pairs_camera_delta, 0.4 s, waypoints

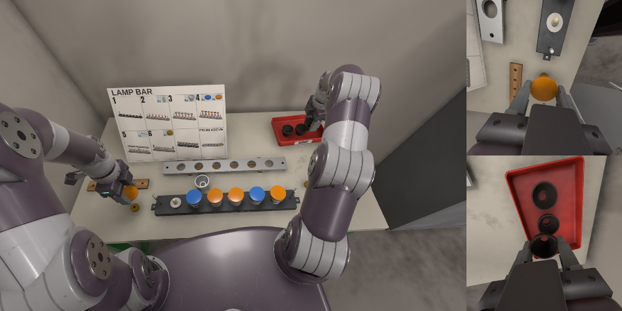R 328 -138 867, 4 45 89, -13 -88 45, 51. L -333 117 648, 0 56 83, 5 83 -56, 52. Base. Camera 739, 0 -56 -83

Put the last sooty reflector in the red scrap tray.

R: position x=+39 y=-2 z=+40 rotation rx=-1.2 ry=-0.3 rz=-0.3 grip=-10 | L: position x=+0 y=+0 z=+0 rotation rx=-0.1 ry=+0.0 rz=+0.0 grip=-10 | base forward=+0 left=+0 turn_left=+0.0
